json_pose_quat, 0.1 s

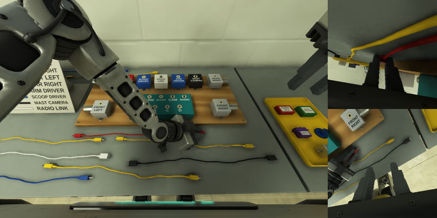R 295 -280 287, 0 0 -100, -34 -94 0, 30. L 322 -139 15, 23 -79 -57, 96 27 0, 11. Base. Head 0 53. Camera 114 0 450, 60 0 -80, 0 -100 0
{"right": {"position": [0.295, -0.280, 0.287], "rotation": [0.001, 0.985, -0.175, -0.002], "gripper": 0.030}, "left": {"position": [0.322, -0.139, 0.015], "rotation": [0.370, 0.534, 0.707, -0.279], "gripper": 0.011}, "base": [0.000, 0.000, 0.000], "head": [0.000, 0.929]}

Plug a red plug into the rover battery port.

{"left": {"position": [0.320, -0.135, 0.030], "rotation": [0.356, 0.542, 0.711, -0.271], "gripper": 0.000}, "head": [0.000, 0.928]}
